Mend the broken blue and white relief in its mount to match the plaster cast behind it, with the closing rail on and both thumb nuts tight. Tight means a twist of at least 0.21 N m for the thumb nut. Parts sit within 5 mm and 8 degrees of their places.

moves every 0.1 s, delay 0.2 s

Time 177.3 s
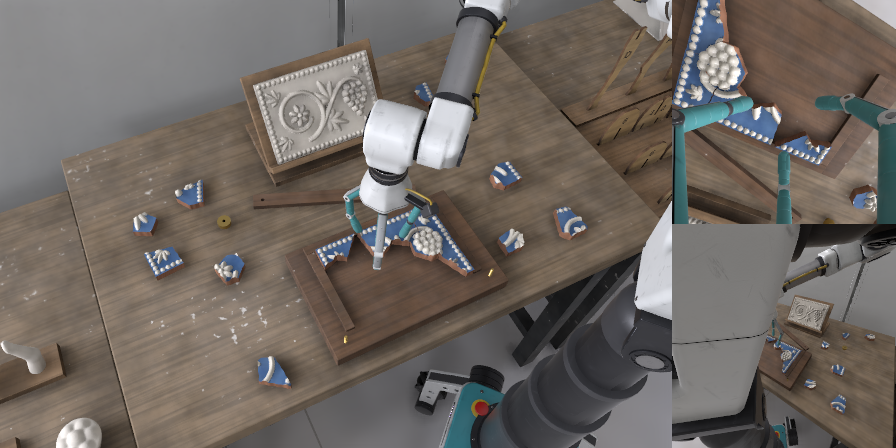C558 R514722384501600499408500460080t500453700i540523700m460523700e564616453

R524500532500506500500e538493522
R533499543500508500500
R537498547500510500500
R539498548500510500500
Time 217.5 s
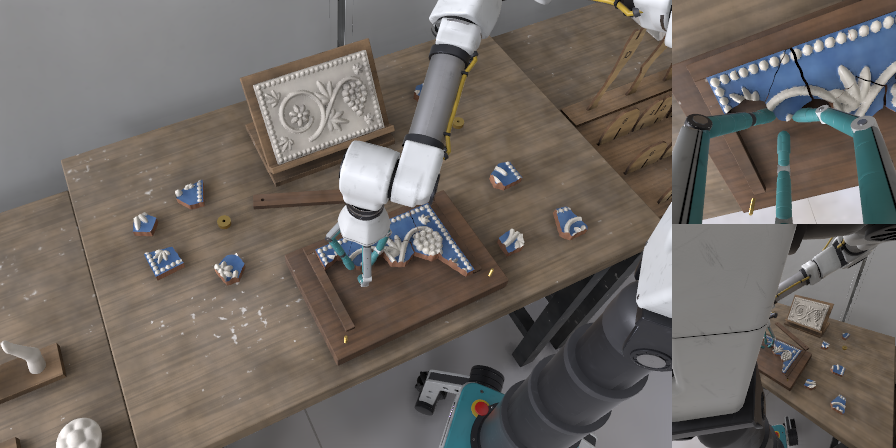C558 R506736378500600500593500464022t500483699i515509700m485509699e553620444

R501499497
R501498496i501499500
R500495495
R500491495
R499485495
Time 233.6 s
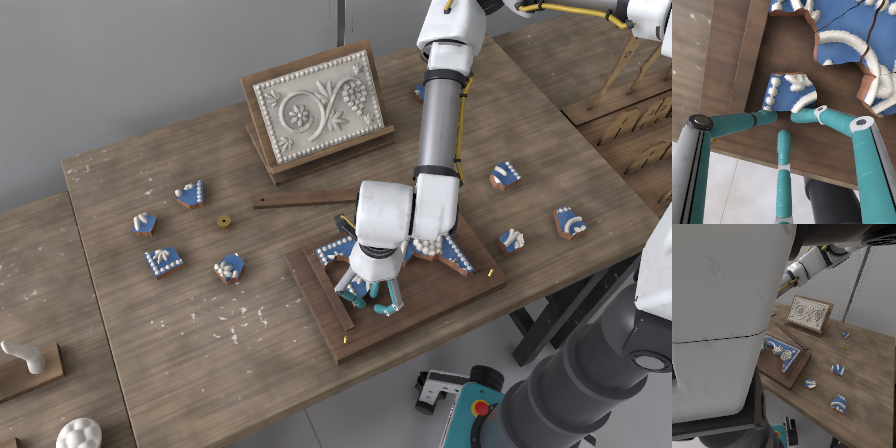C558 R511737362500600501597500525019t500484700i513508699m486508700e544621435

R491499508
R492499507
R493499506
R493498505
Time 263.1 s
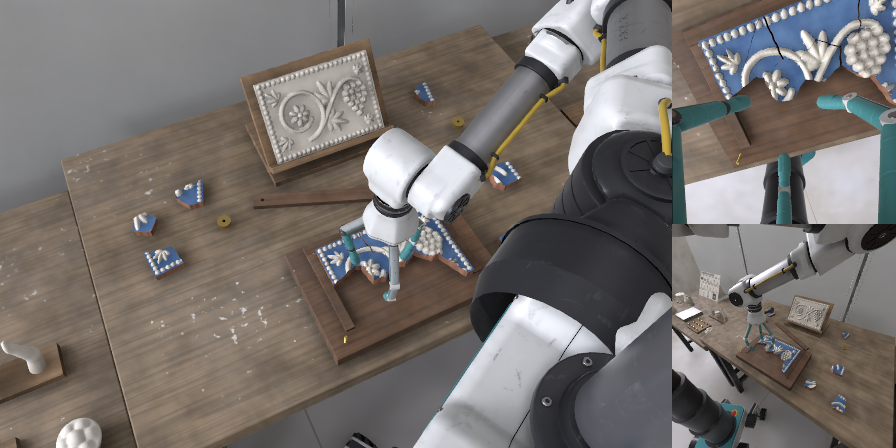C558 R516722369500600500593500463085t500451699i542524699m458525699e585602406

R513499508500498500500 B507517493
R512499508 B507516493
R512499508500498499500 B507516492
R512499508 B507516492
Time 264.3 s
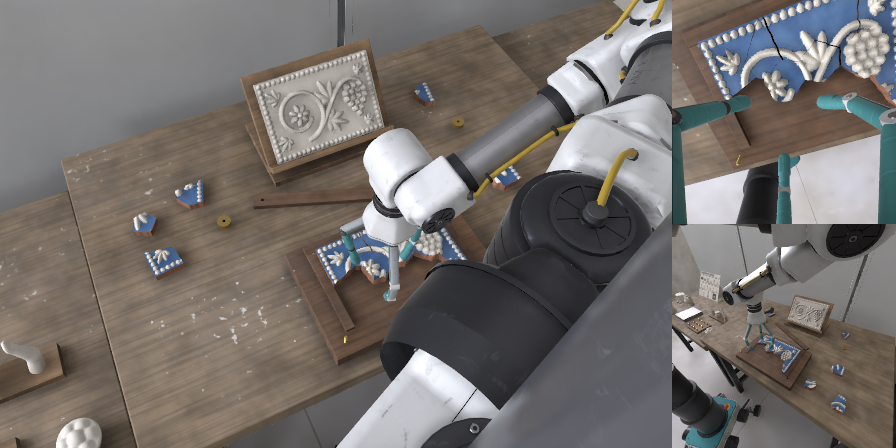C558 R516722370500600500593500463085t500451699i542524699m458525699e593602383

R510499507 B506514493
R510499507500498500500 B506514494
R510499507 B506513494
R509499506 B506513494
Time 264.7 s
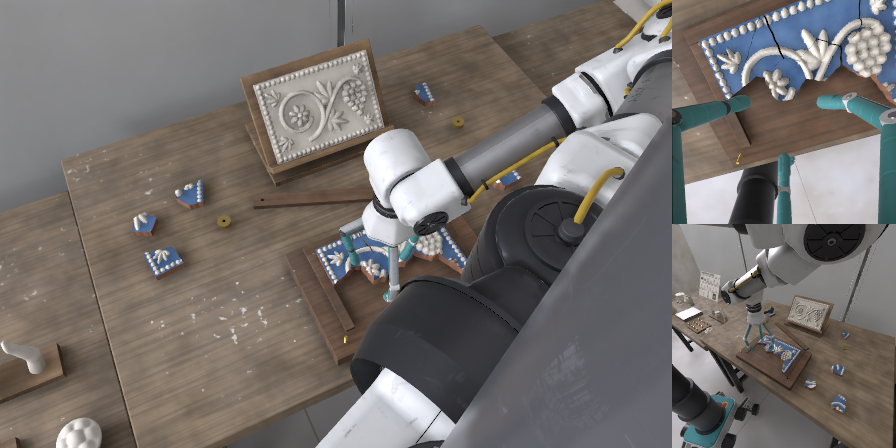C558 R516722369500600500593500463085t500451699i542524699m458525699e594602375

R510499506501499500500 B505513494
R510499505 B505513494
R509498504500498500500 B505512495
R508499505 B505511495
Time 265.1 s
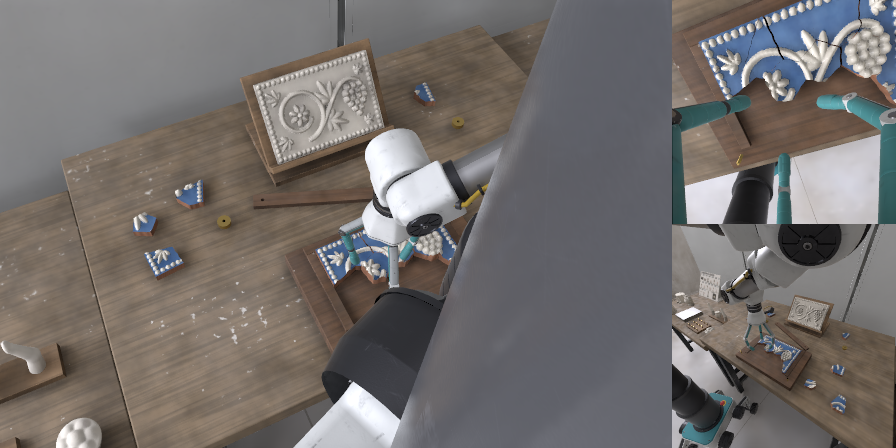C558 R516722369500600501593501463085t500451699i542524699m458525699e594602368

R507499506 B505511495
R508499506501499500500 B505511495
R509499504 B505511495
R508499504 B504510495
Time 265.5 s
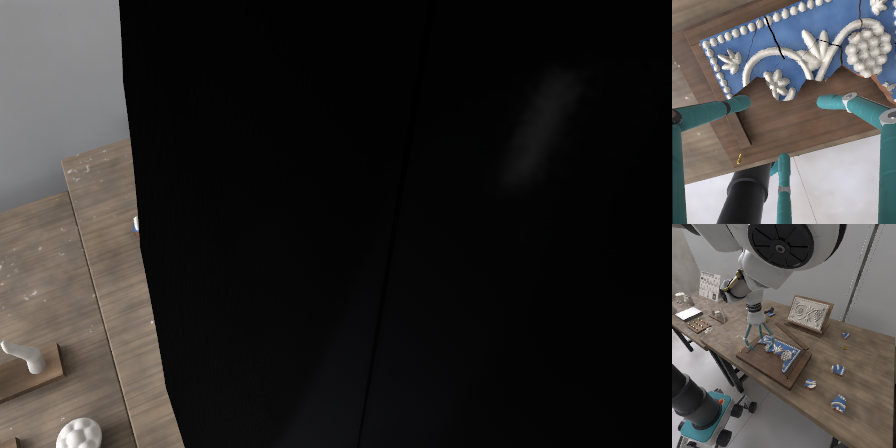C558 R515722369499600500593501463085t500451699i542524699m458525699e594602361

R507499504500499500500 B504510495
R507499504 B504509496
R506499504500498500500e507503491 B504509496
R506499504 B504509496
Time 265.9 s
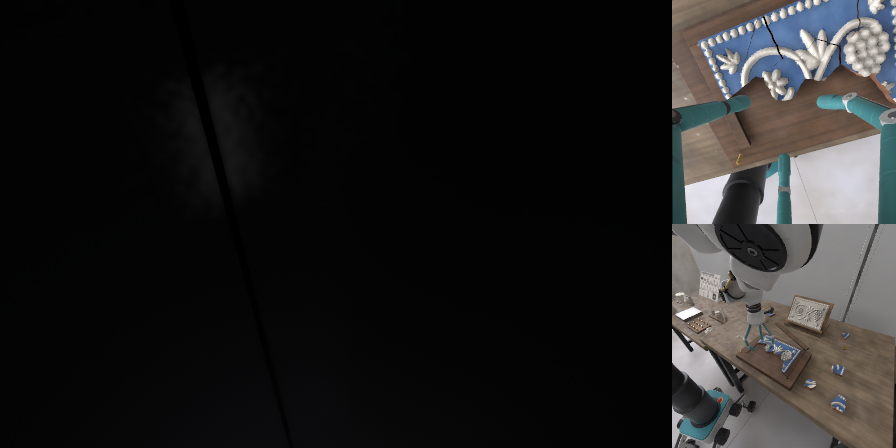C558 R516722369500600501593501463085t500451699i542524699m458525699e593602355

R506499504 B503509496
R506499503 B503508497
R505499502500499499500 B503507497
R505499502 B503507497
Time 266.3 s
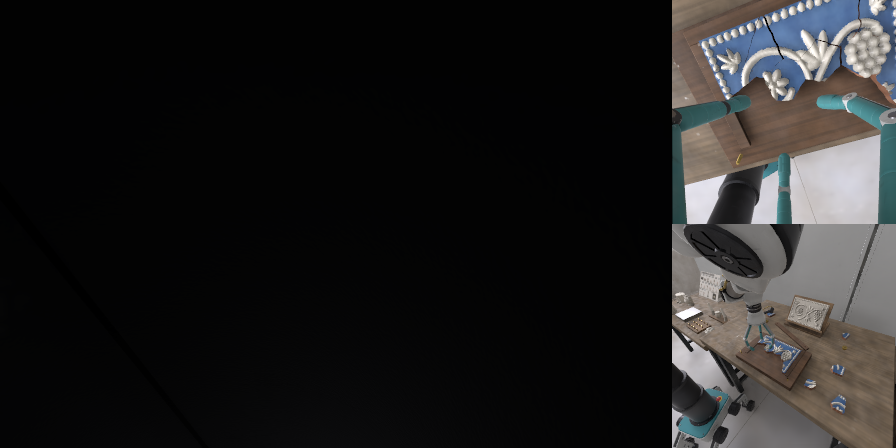C558 R516722369499600501593501463085t500451699i542524699m458525699e593603350

R505499503 B503506497
R505499503 B503506497
R504499502 B503506497
R503499502500499500500 B502506497
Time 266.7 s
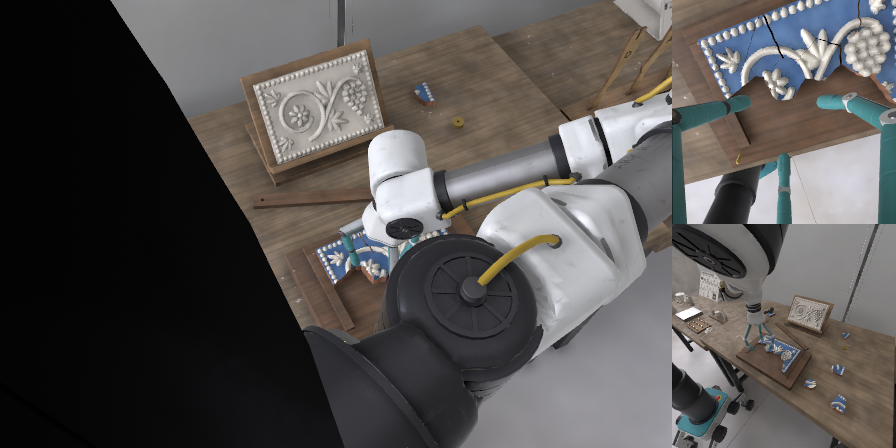C558 R516722369500600500593500463085t500451699i542524699m458525699e592602347

R503498501 B502505498
R503498501 B502504498
R503499501 B502503498
R502500501 B501503499
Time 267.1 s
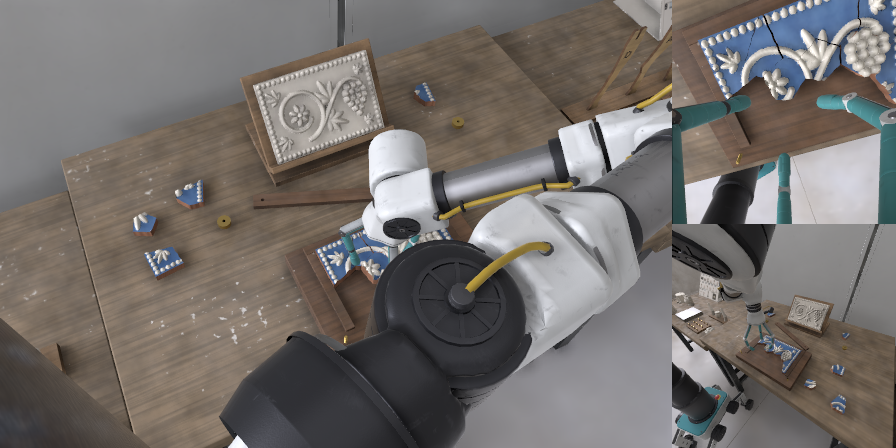C558 R516722369500600500593500463085t500451699i542524699m458525699e591602344

R502499501 B501503499
B501503499
R501498500
B501502499
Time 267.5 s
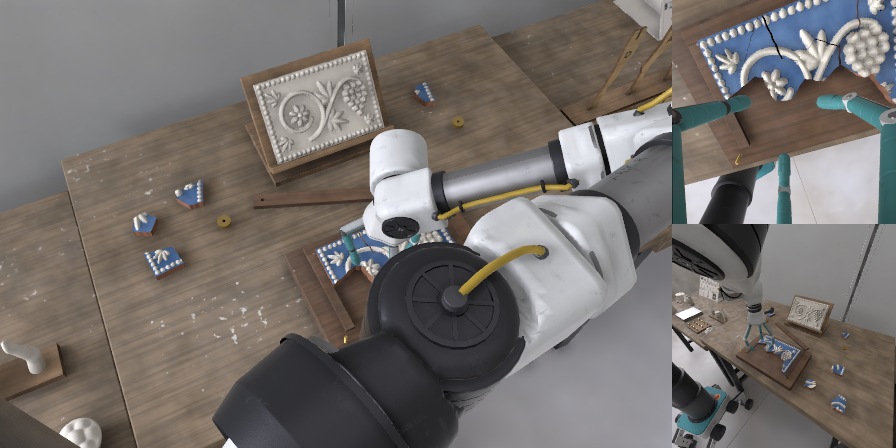C558 R516722369500600500593500463085t500451699i542524699m458525699e590602343

hold
hold
R500499499
hold
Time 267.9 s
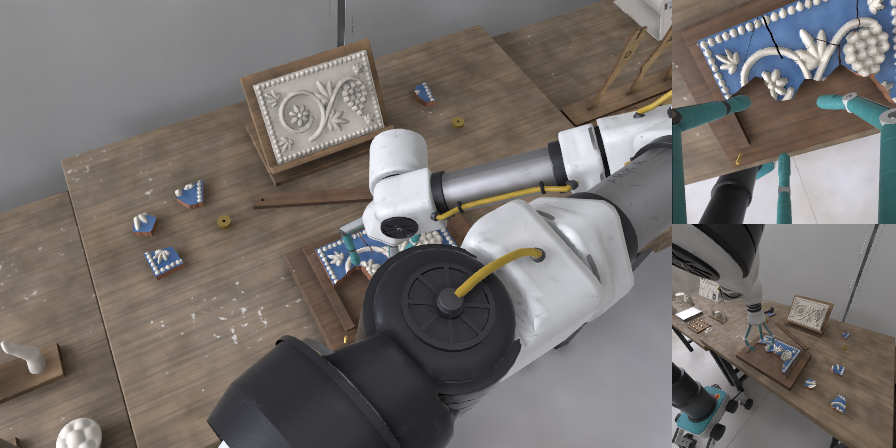C558 R516722369500600500593500463085t500451699i542524699m458525699e590602342

hold
hold
R501499499500501500500
R502499500500503500500
R507499502500509500500e503495496
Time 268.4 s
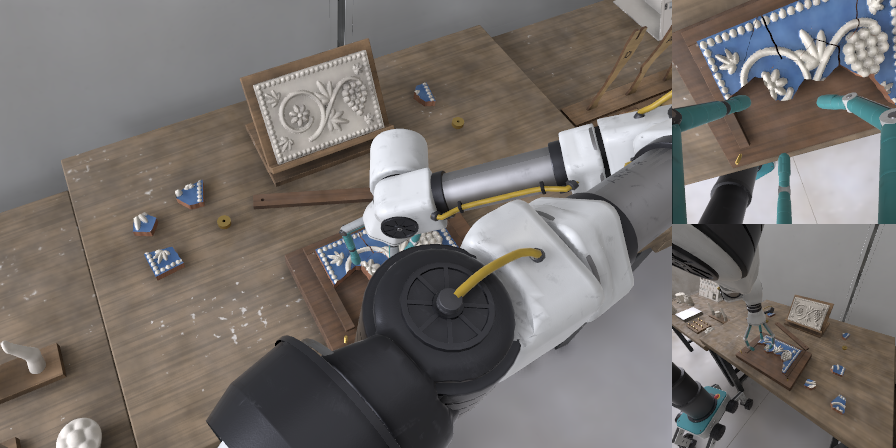C558 R516722369500600500593500463085t500451699i542524699m458525699e590602342

R511499504500514500500
R516499505500519500500e506490493
R518499505500521500500
R519499506500523500500e506489492
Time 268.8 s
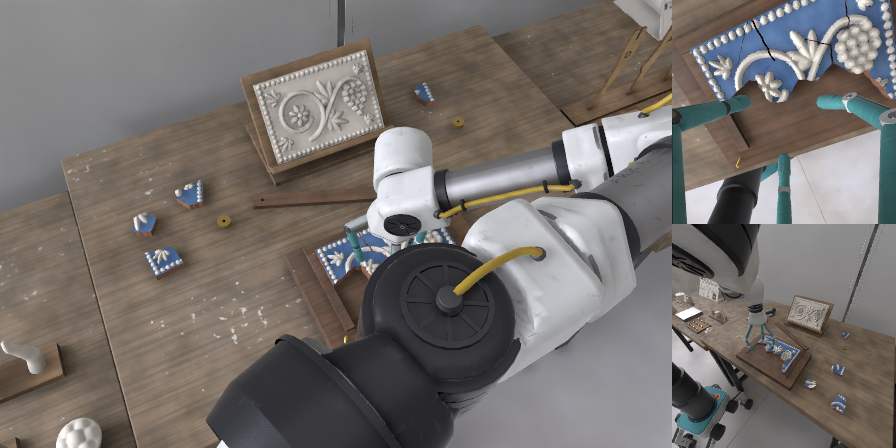C558 R518722370500600500589500455085t500451699i542524699m458525699e591601341

R519499507501523500500
R519499507501523500500e504488495
R519500506500523499500
R519500506500523500500
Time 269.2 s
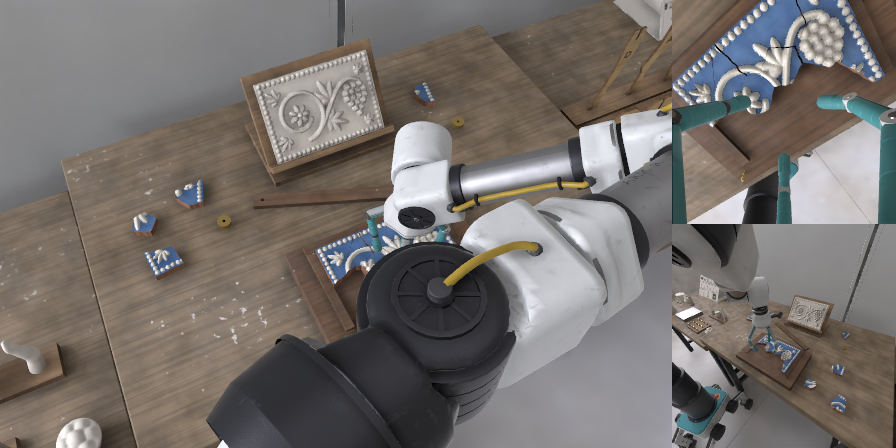C558 R524722373500600500574500433085t500451699i542524699m458525699e593598338

R520500506500523500500
R520500506500523500500
R519499505500523500500
R519499506500523499500
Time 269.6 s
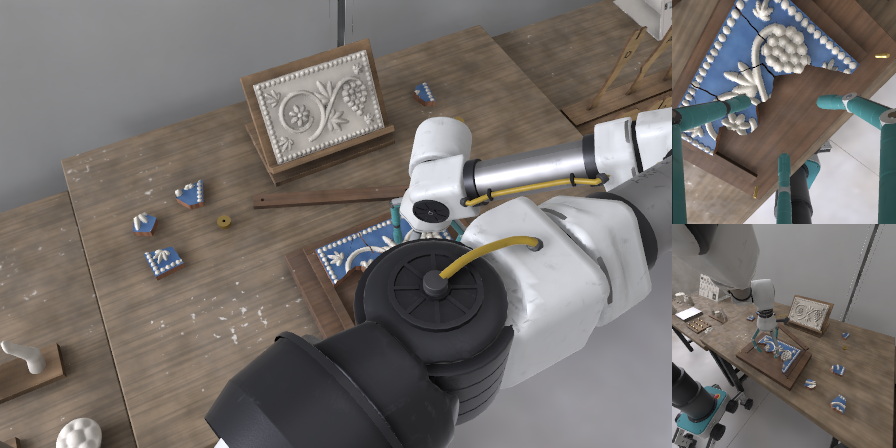C558 R531722375500600500553500415085t500451699i542524699m458525699e595596335

R518500506500522499500e506502490
R519500506500522500500
R519501506500523500500
R519500507500523500500
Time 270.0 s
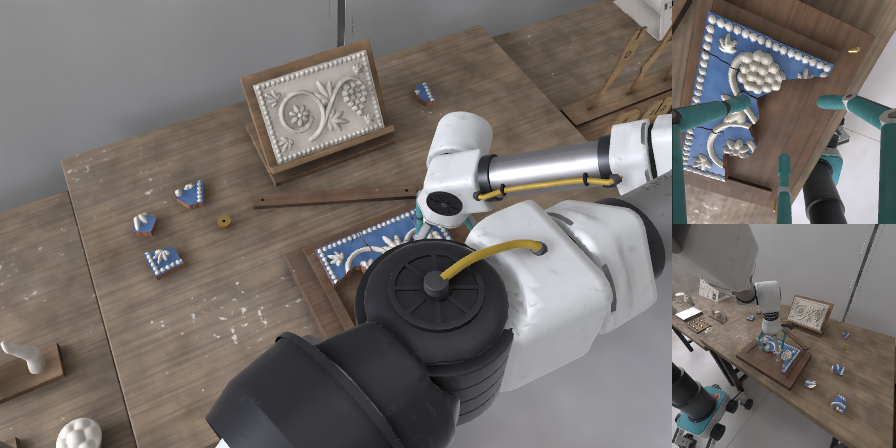C558 R538722378500600500528500404085t500451699i542524699m458525699e597595332

R518500506500523499500
R519500507500523499500e504503492
R519499507500523500500
R519500507500523500500
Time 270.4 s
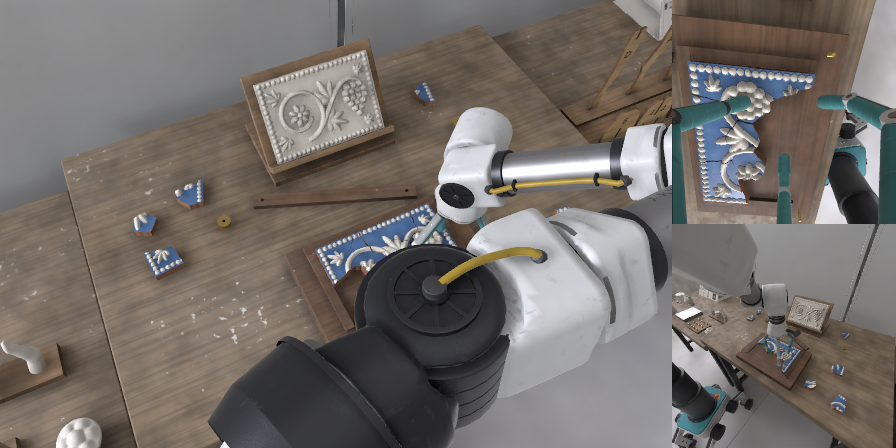C558 R545723380500600500501500400085t500451699i542524699m458525699e598595329

R519499507500523500500
R519500506500522499500
R519501506500522499500e502504495
R519500506501523500500
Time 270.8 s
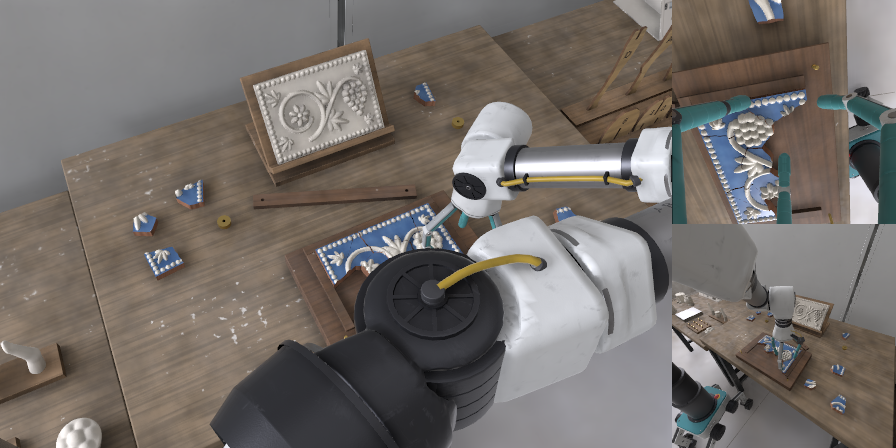C558 R552723383500600499474499404085t500451699i542524699m458525699e600596325

R519500506501523500500
R520498506500523500500
R518499507500523500500e501504499
R518499507500523500500
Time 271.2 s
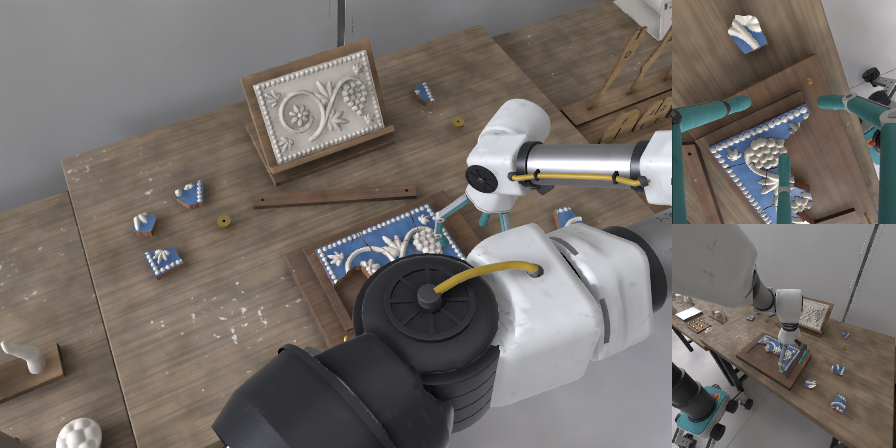C558 R558724386500600500448500414085t500451699i542524699m458525699e601597323

R518499507500523500500
R519499506500522499500
R519499506500523499500e500505499
R519499507500523499500
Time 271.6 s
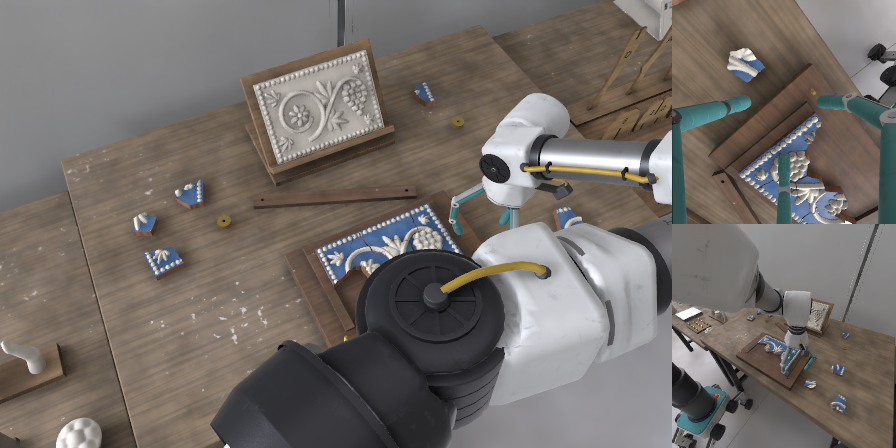C558 R565724388500600500427500432085t500451699i542524699m458525699e601598321

R519499507500523500500
R519499507500522500500
R518499506500523500500e499505501
R518499507500523500500
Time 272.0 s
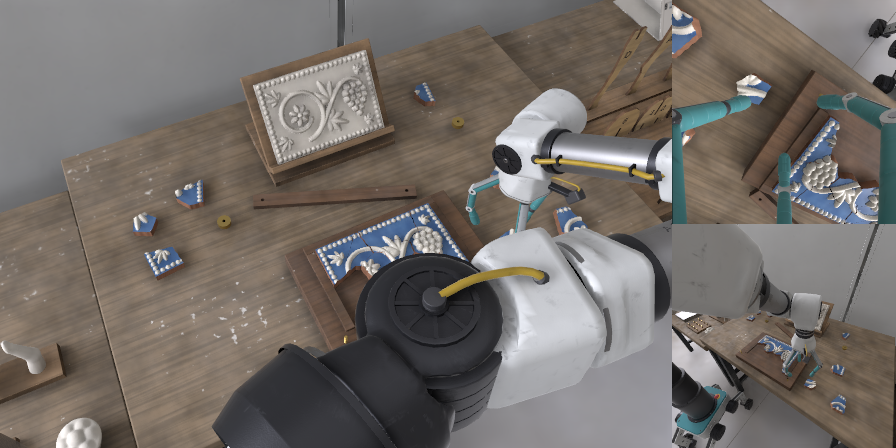C558 R572724391500600499411500454085t500451699i542524699m458525699e602599320

R519499507500523500500
R519498507500523500500
R519499507500522499500
R518499507500523499500
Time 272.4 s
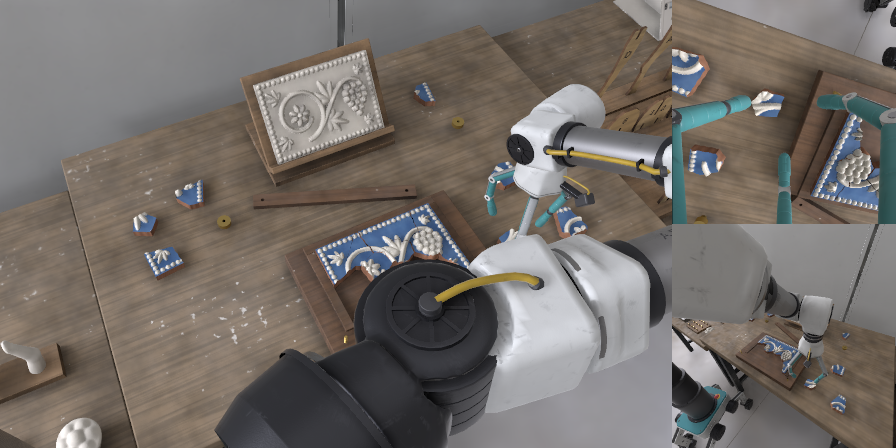C558 R578724394500600499402499480085t500451699i542524699m458525699e602600320

R519499507500523499500
R519499507500523500500
R519500507500522500500
R519500507501522500500
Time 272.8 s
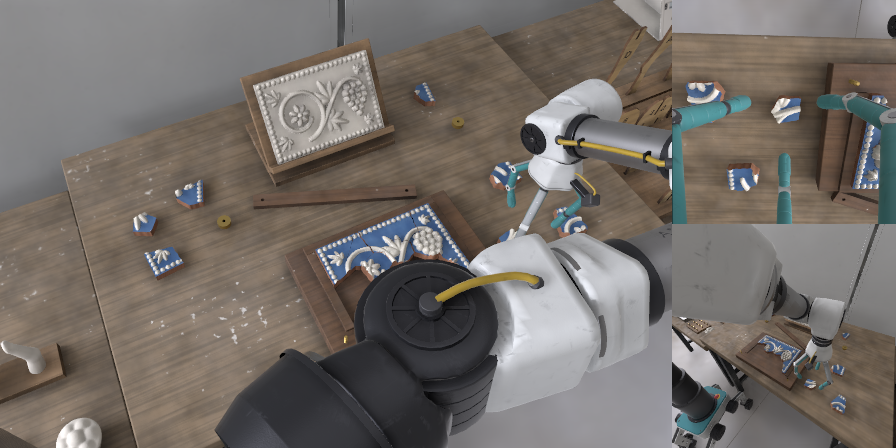C558 R585724397500600499400500508085t500451699i542524699m458525699e602600320

R519500507500523500500
R519499506500523500500
R518499506500523500500
R518499507500523499500
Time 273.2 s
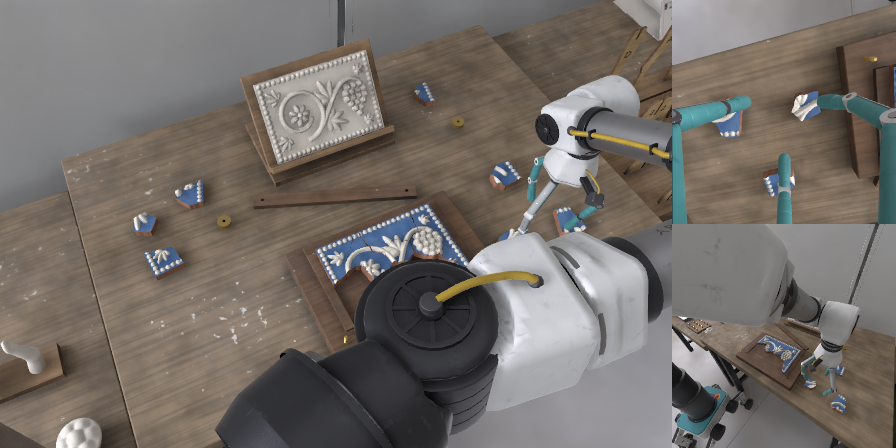C558 R592725400499600499406500534085t500451699i542524699m458525699e601600322

R518499507500523499500
R518500506500523499500
R518502505500523500500
R518505505501523500500
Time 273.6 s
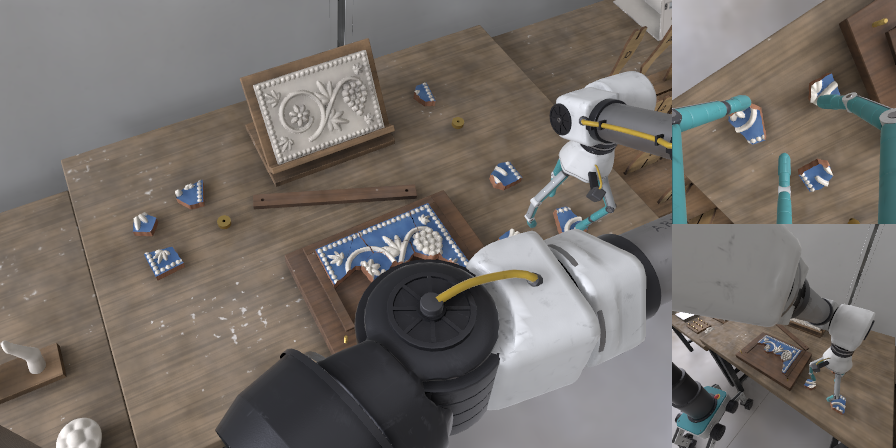C558 R599725403500600499419500559085t500451699i542524699m458525699e600601324

R518507506501522500500
R518508507500522500500
R519509507500522500500e491519515
R518508507500522500500
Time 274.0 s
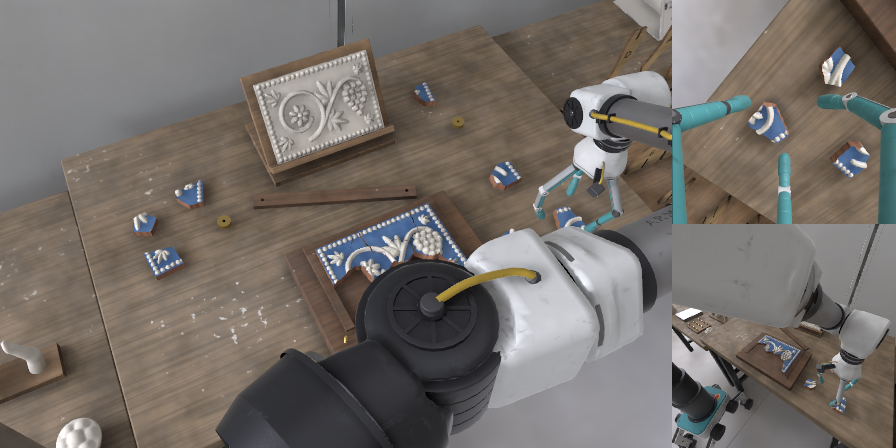C558 R605727405499600500438500579085t500451699i542524699m458525699e599601327

R516507506500520499500
R511506503500514499500
R506502501500508499500
hold
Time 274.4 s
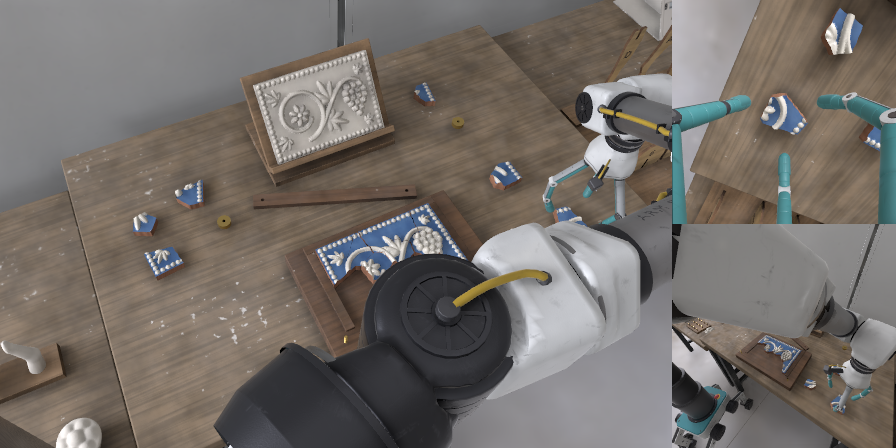C558 R612730408499600500461500592085t500451699i542524699m458525699e597606330

hold
hold
hold
hold
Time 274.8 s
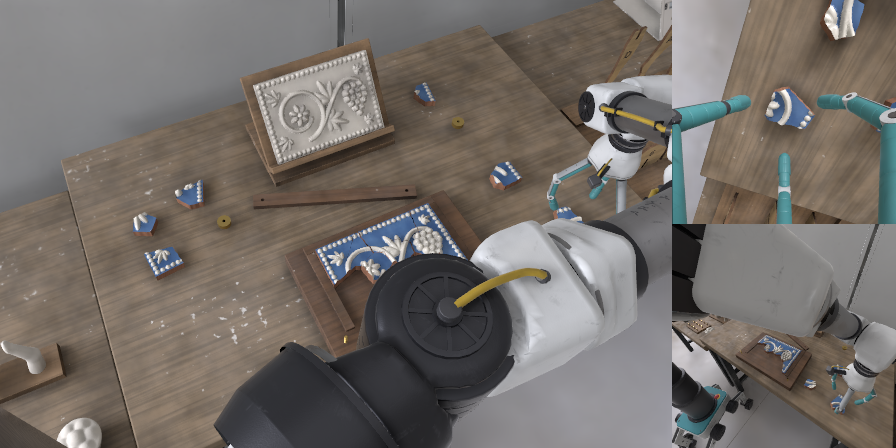C558 R614731409499600500467500595085t500451699i542524699m458525699e596606332

R498498498
R497498498500501500500
R497497497
hold
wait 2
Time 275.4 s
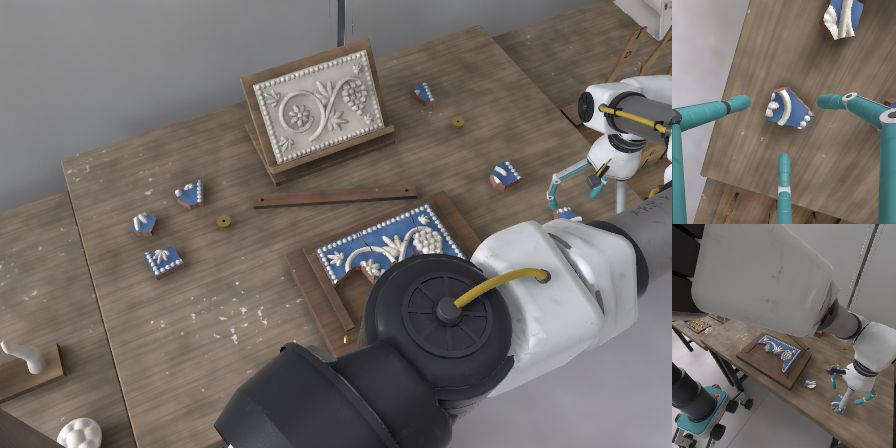C558 R614731409499600500468500595085t500451699i542524699m458525699e596606332

hold
R497500498t500501500i499500500m500499500
R497503498t500503500i498499500m502498500
R497509498500499500500t500505500i496497500m504497500
R498514498t500505500i496497500
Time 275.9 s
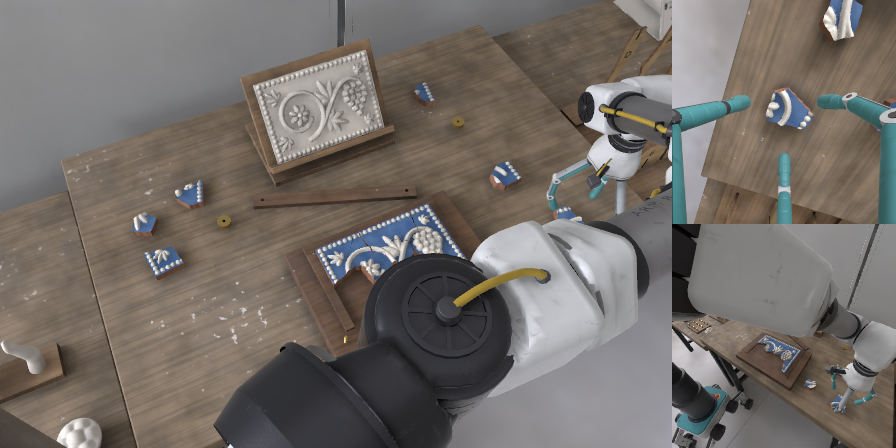C558 R614731409499600500468500595084t500451699i542524699m458525699e597606331

R497518498t500501500i499499500m501500500
R496520498t500506500i493496500m507496500
R497519497t500502500i498499500m502499500e480502531
R498517497t500506499i493496499m507496499e476497537
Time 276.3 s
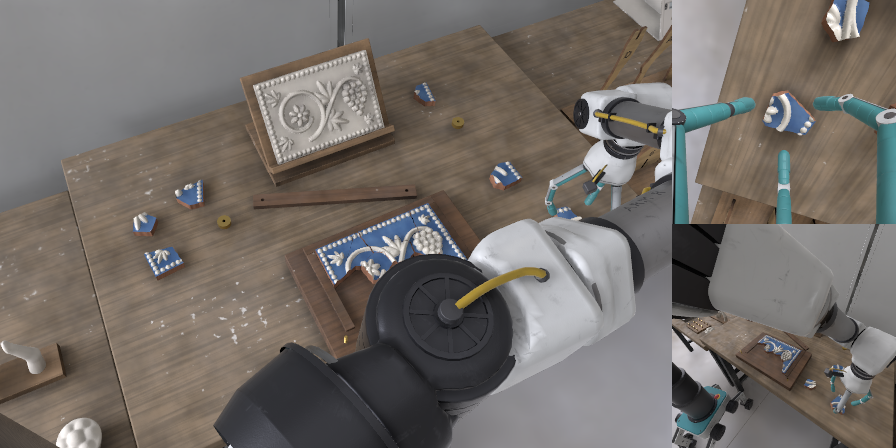C558 R613736409499600500467500594075t500456699i539522699m462522699e595607335

R499511497t500498500i502501500m498501500
R498507496e481499527
R497501496t500497501
Ri501501500
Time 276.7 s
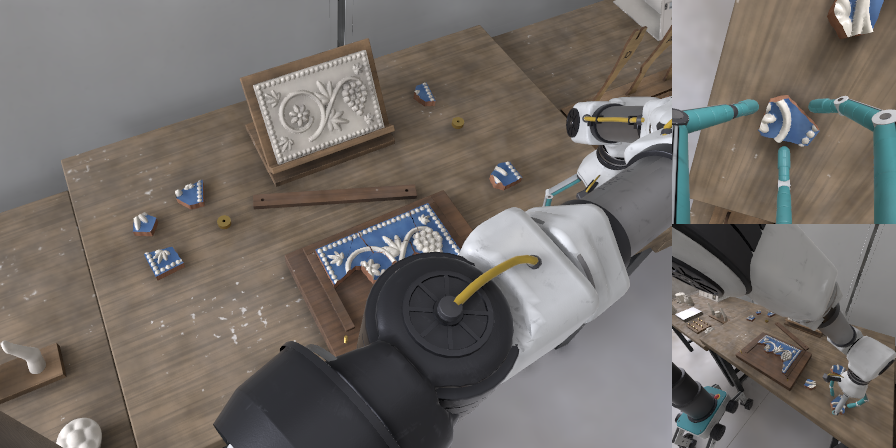C558 R613743409499600500467500594064t500461699i533519699m467519699e589606344

hold
hold
R497496495t500503500i498499500m502499500
Rt500505500i496498500m504498500
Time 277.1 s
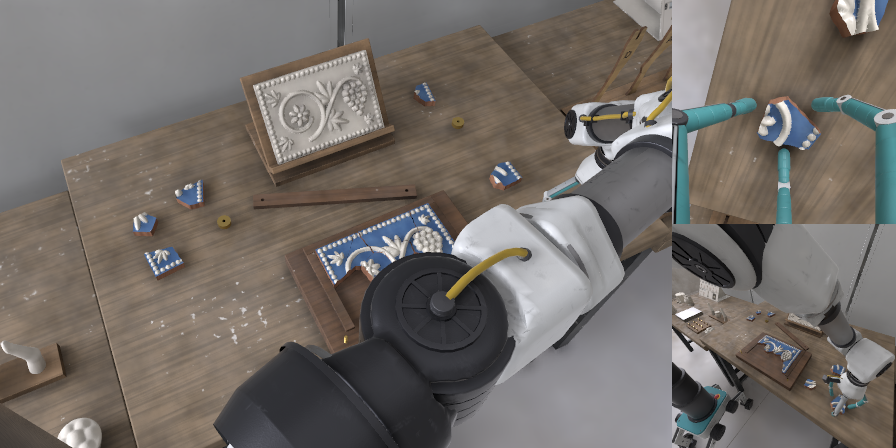C558 R613744409499600500467500594071t500458700i536521699m464521699e587606346

Rt500505500
Rt500505500i496498500m504498500
Rt500505500i496498500m504498500
Rt500505500i496497500m504498500
Rt500505500i496497500m504498500
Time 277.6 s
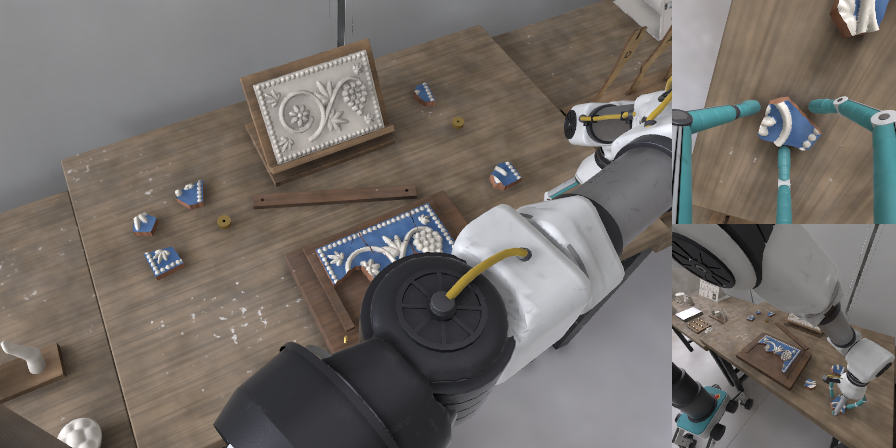C558 R613744409499600500467500594062t500463700i533519699m468519699e587606346

Rt500505500i496497500m504498500
Rt500505500i496498500m504498500
Rt500505500i496498500m504497500
Rt500499500i496498500m499500500
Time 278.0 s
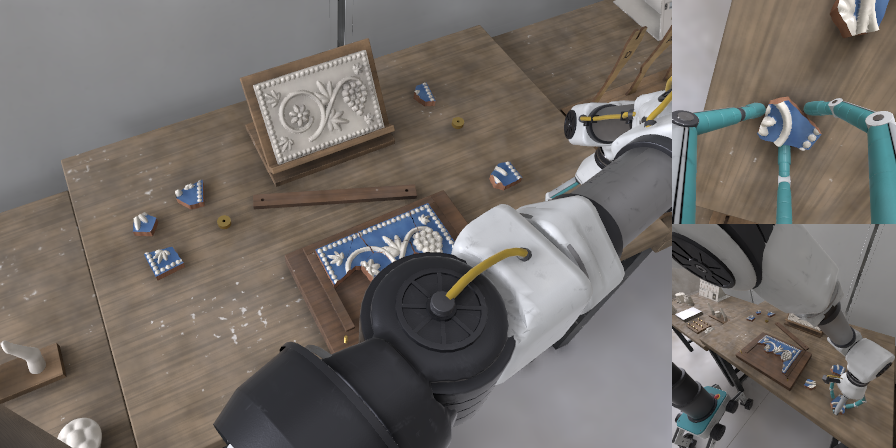C558 R613744409499600500467500594050t500470700i528516699m472516699e587606346

Rt500504499i496498499m503498499
Rt500510497i488494497m512493497
Rt500517495i482490494m520489494
Rt500518495i479488493m522487493
Rt500516496i479487493
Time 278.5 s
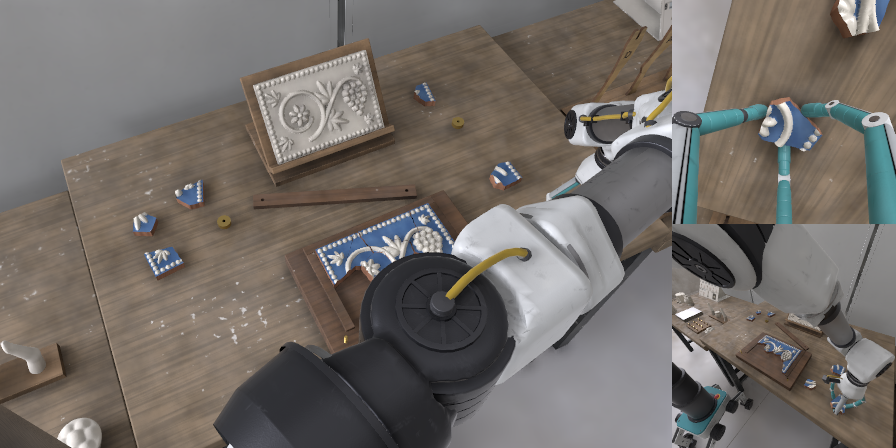C558 R613744409499600500467500594044t500473699i525515699m474515699e587606346

hold
hold
Rm521488494
hold
R497494495
R497493494
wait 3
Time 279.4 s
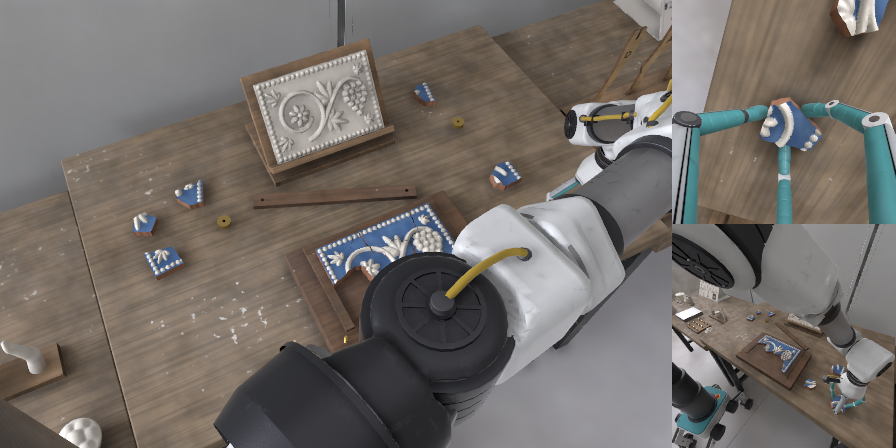C558 R613744409499600500467500594043t500474699i525514699m475515699e588606345

hold
R496492496
R495486495
R490473493500498500500i479488493m522489493e511490485
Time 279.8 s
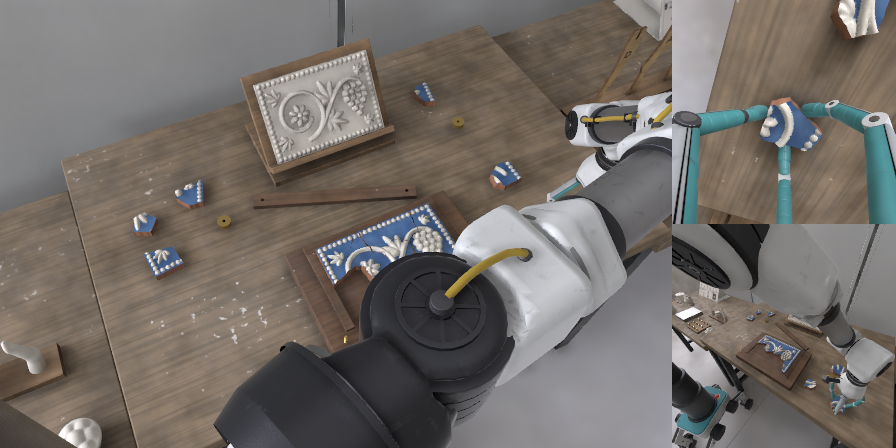C558 R613744409499600500467500594043t500474699i525514699m475515699e588605345

R484460491500495500500
R475456489500491501500
R469461486500488500500
R463474484500484500500
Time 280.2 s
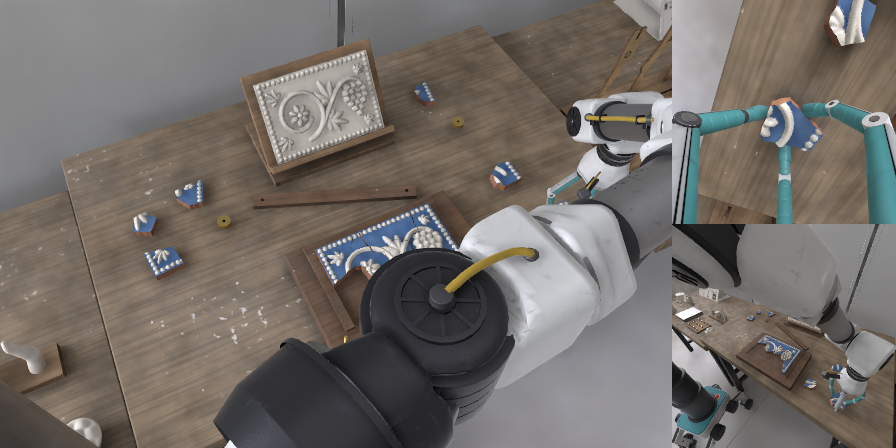C558 R611737408500600500465500594043t500474699i525514699m475516699e593602338

R458486482500481500500
R455494480500479500500
R453496479500478501500
R454497479500478501500
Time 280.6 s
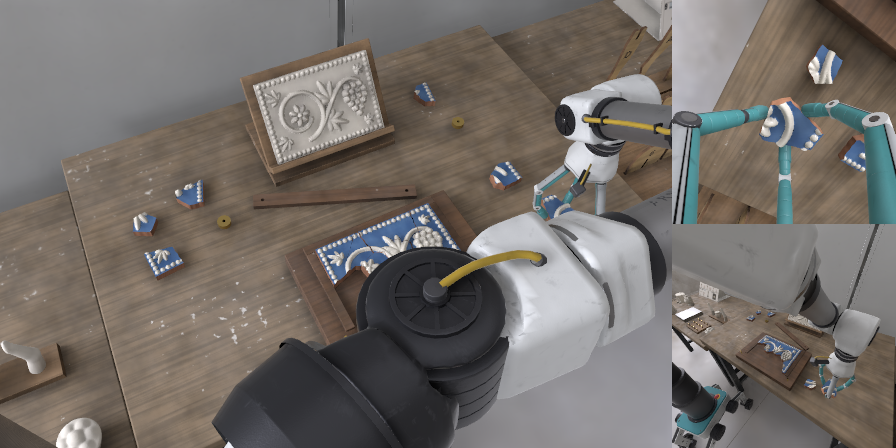C558 R600727403500600500450500586043t500474699i525514699m475516699e599596328

R454498480500478501500
R453499480500478500500
R453499480500478500500
R453497479500478500500t500514496i478488492e498500503
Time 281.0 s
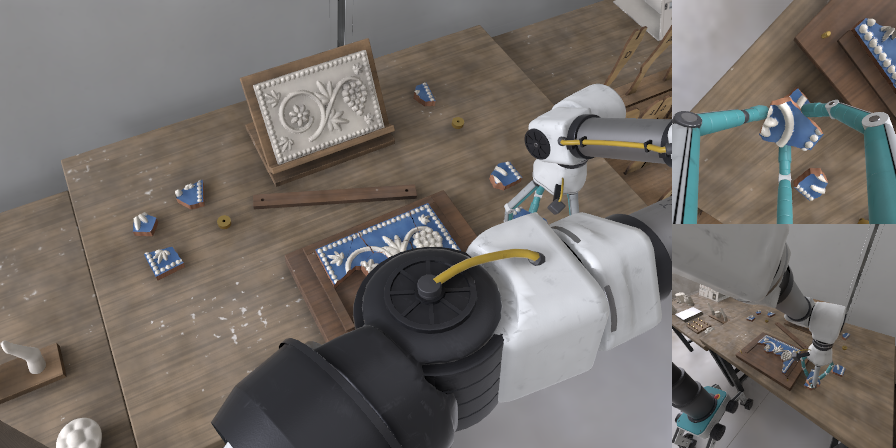C558 R584726396500600500429500570043t500474699i525514699m475516699e600593325

R454496478500478501500
R454496478500478501500
R455496479500478501500
R454498480500478500500e495503511
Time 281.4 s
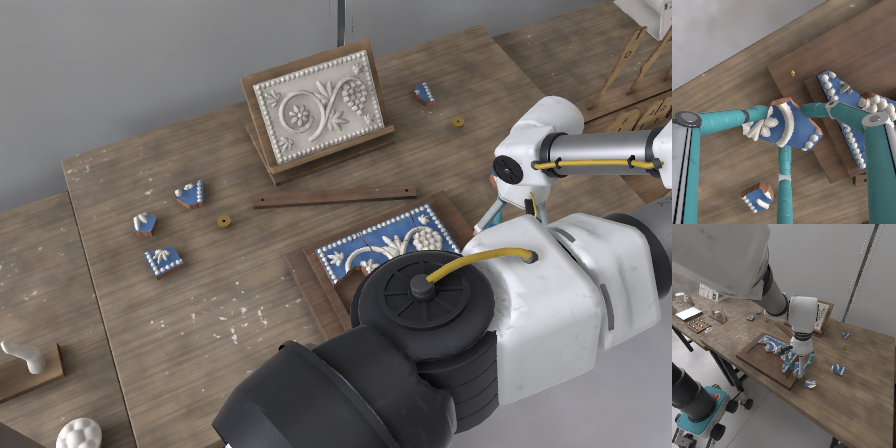C558 R568726388500600500413500549043t500474699i525514699m475516699e600592325

R454499481499478500500
R453499480499478500500
R453498480500478500500
R453498480500478501500t500514497i477489493
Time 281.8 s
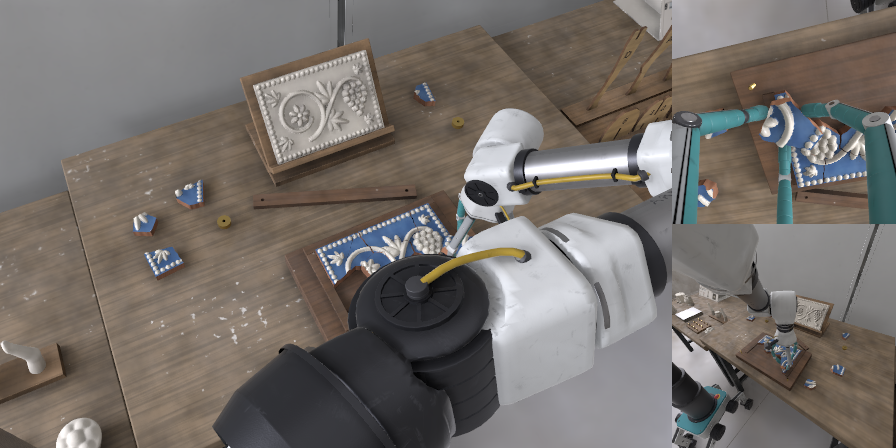C558 R553725382500600500403500524043t500474698i525514699m475516699e598592327

R453498481500478501500e491509519
R454498480500478500500
R454497480500478500500
R455499479500478500500
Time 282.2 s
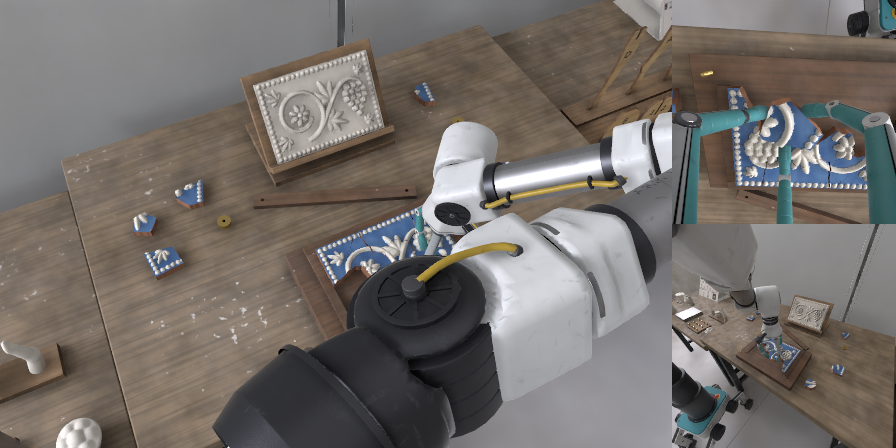C558 R537725375500600499400500498043t500474699i524514699m475515699e595593333

R455499479500478501500e485513523
R456503481500479501500
R460507483500480500500
R470507487500485500500
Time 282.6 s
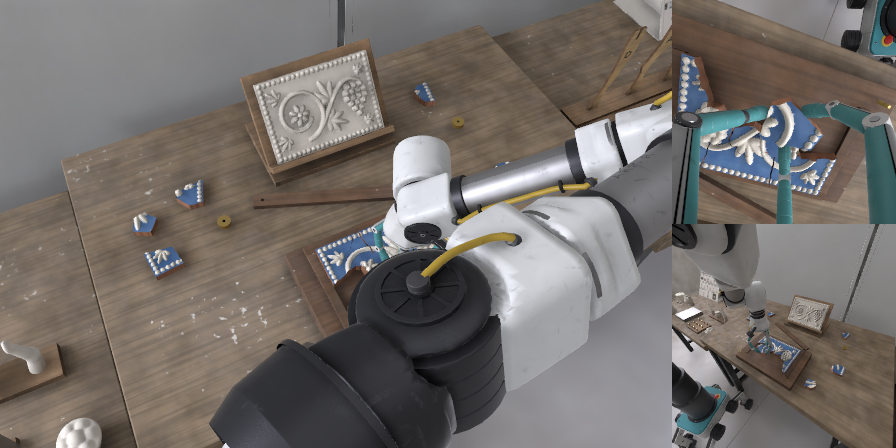C558 R522725368500600499404500472043t500475699i524515699m475515699e590597342

R481505491500490500500e490510513
R491501495
hold
hold
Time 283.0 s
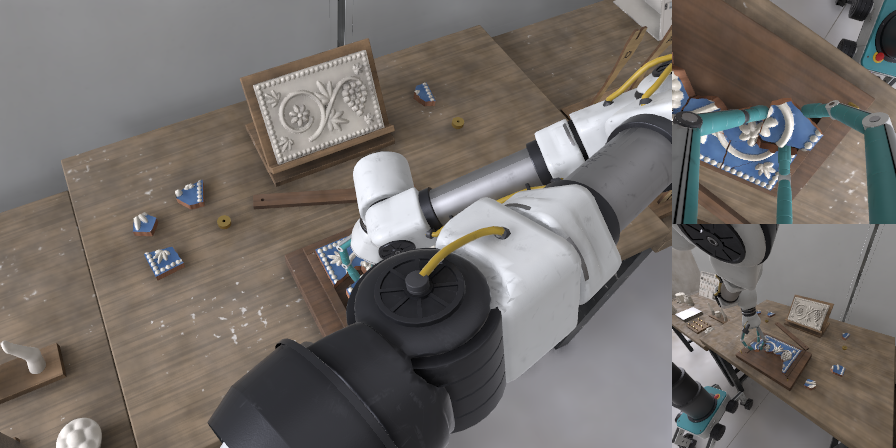C558 R510727363500600499411500453043t500475699i524515699m475515699e584601350

hold
Rm523490493
hold
hold
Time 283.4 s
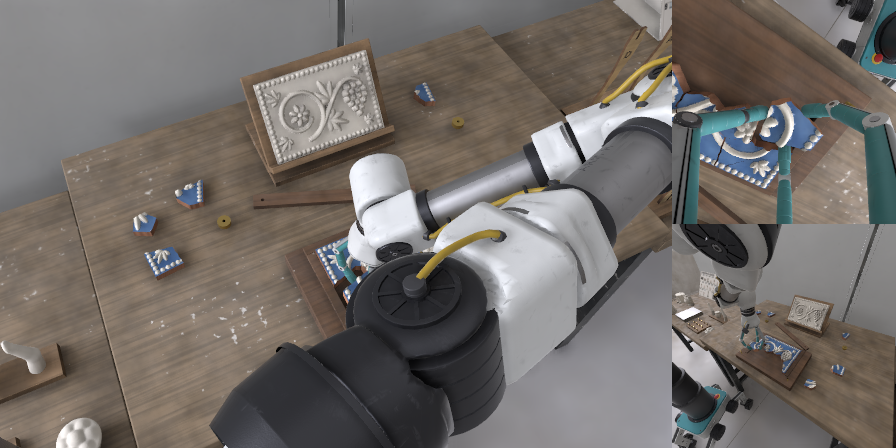C558 R509727363500600499412500452043t500475699i524515699m475515699e584602350

R500500499
R501501500
R502502500
hold
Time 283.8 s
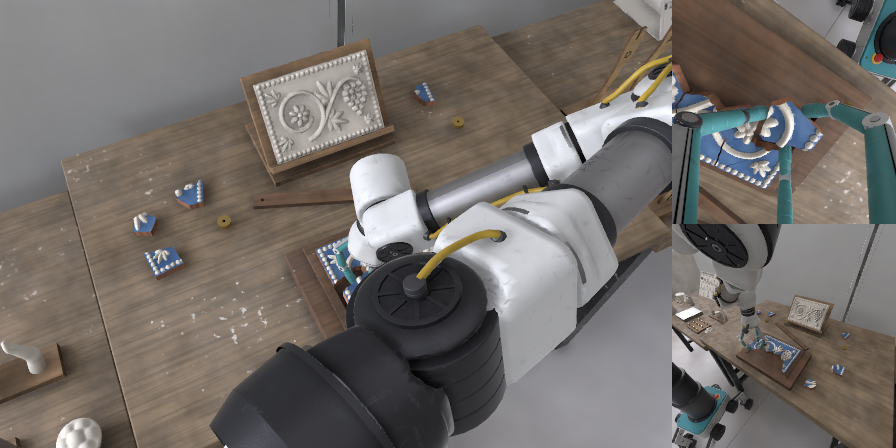C558 R510728363500600499412500452043t500475699i525515699m475516699e584602350

hold
hold
R500506499
R500513499500499499500
R501517498
